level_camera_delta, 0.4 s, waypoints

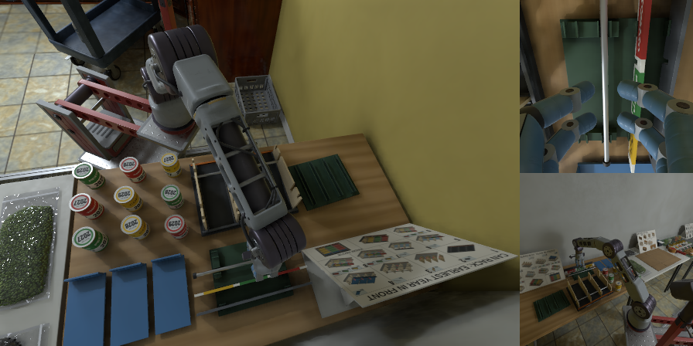R 79 654 84, 0 100 0, 25 0 -97, 21, tips 18 -18 146, 18 19 146, -18 19 146, -18 -19 146. Base. Camera 1561, 11 88 46, 99 -12 0

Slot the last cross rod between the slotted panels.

R478551498500501500489t500506498i500490497m500489496r500511496 B500500500
